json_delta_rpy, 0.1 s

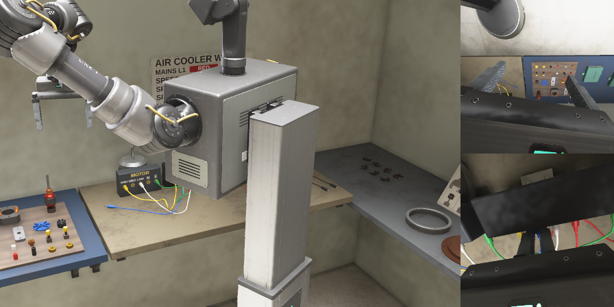R 561 -350 53, 17 -8 -98, -45 -89 0, 11. L 356 304 506, 0 0 -100, 64 77 0, 110. Base. Camera -736 1063 969, 55 -74 -39, -80 -60 2

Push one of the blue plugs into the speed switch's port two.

{"right": {"position": {"x": -3.1, "y": 1.1, "z": -0.1}, "grip": 0.06}}
